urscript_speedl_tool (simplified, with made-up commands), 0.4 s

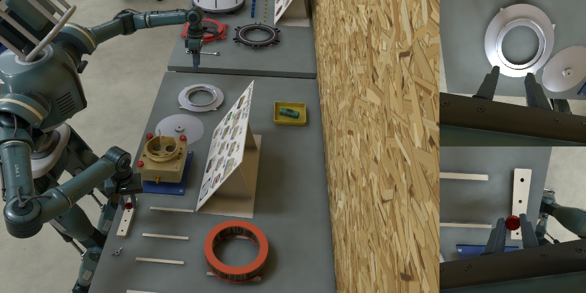R -307 1120 922, 0 100 0, -99 0 -17, 24. L -111 1047 1624, -2 98 -17, -10 -17 -98, 43. Base. Camera 2019, -1 68 73, 100 1 0

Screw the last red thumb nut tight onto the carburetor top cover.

right: speedl(in_tool([-0.032, -0.044, -0.050, 0.00, 0.00, -0.66]), a=5)
right: rq_move(255)
left: speedl(in_tool([0.000, 0.000, 0.000, 0.00, 0.00, 0.00]), a=5)
left: rq_move(154)
set_base([0.000, 0.000, 0.000])
